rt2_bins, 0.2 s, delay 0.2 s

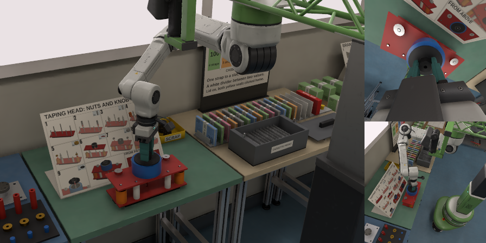R 549 231 151, 0 0 -100, 66 -75 0, 33. Base. Camera -572 830 931, 74 -49 -46, -54 -84 4

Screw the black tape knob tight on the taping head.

0 128 128 128 128 128 48 255 128 128 128
